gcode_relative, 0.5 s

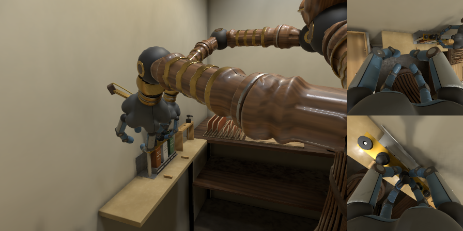R 711 4 160, 28 0 -96, 1 -100 0, 31, tips 0 -27 179, 21 7 176, -1 23 178, -26 8 178. L 583 376 297, 46 -41 -79, 59 -52 61, 43, tips 0 31 179, 31 0 179, 0 -31 179, -31 0 179. Base. Camera 201 961 552, 40 -88 -27, -91 -41 -4

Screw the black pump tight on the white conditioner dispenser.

T1 G91 G1 X-23.3 Y-41.5 Z52.4 A-0.5 B0.4 C2.1 S44.9
T1 M100 (thumb) 0.0 -6.3 0.1
T1 M100 (index) 10.2 -5.5 2.3
T1 M100 (middle) 0.8 8.4 0.6
T1 M100 (ring) -7.8 -6.0 1.8
T2 G91 G1 X0.0 Y0.4 Z-0.1 A0.0 B0.0 C0.0 S43.0
